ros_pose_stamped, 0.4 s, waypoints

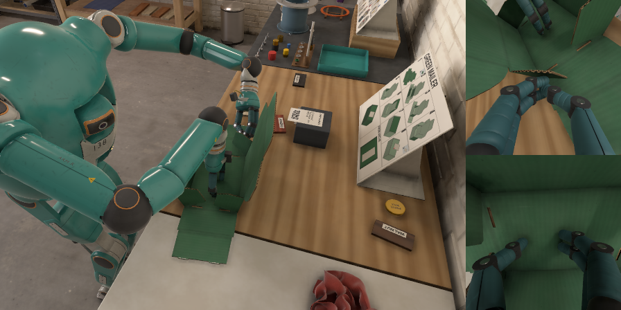R 467 -16 19, 1 0 -100, -7 100 0, 48, tips 0 -34 145, 12 32 146, -12 31 146. L 515 179 47, 6 -74 -67, -80 37 -48, 0, tips 0 2 142, 12 1 145, -12 0 144. Base. Camera 631 -620 742, -14 71 -70, 98 20 1
right_pose: {position: {x: 0.4665, y: -0.0163, z: 0.0188}, orientation: {x: -0.036, y: 0.999, z: 0.001, w: 0.004}}
right_gripper: {position: 0.0480}
right_thumb: {thumb_x: 0.0000, thumb_y: -0.0339, thumb_z: 0.1450}
right_index: {index_x: 0.0115, index_y: 0.0315, index_z: 0.1457}
right_middle: {middle_x: -0.0115, middle_y: 0.0308, middle_z: 0.1459}
left_pose: {position: {x: 0.5146, y: 0.1785, z: 0.0469}, orientation: {x: 0.420, y: -0.812, z: 0.374, w: 0.156}}
left_gripper: {position: 0.0000}
left_thumb: {thumb_x: 0.0000, thumb_y: 0.0019, thumb_z: 0.1425}
left_index: {index_x: 0.0115, index_y: 0.0007, index_z: 0.1446}
left_middle: {middle_x: -0.0115, middle_y: 0.0004, middle_z: 0.1444}
base: {forward: 0.0000, left: 0.0000, turn_left: 0.000}

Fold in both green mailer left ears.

right_pose: {position: {x: 0.4669, y: -0.0183, z: 0.0089}, orientation: {x: -0.036, y: 0.999, z: 0.001, w: 0.000}}
right_gripper: {position: 0.0469}
right_thumb: {thumb_x: 0.0000, thumb_y: -0.0329, thumb_z: 0.1451}
right_index: {index_x: 0.0115, index_y: 0.0307, index_z: 0.1466}
right_middle: {middle_x: -0.0115, middle_y: 0.0318, middle_z: 0.1460}
left_pose: {position: {x: 0.5028, y: 0.1529, z: 0.0497}, orientation: {x: 0.500, y: -0.774, z: 0.362, w: 0.144}}
left_thumb: {thumb_x: 0.0000, thumb_y: -0.0192, thumb_z: 0.1287}
left_index: {index_x: 0.0115, index_y: 0.0174, index_z: 0.1347}
left_middle: {middle_x: -0.0115, middle_y: 0.0181, middle_z: 0.1340}
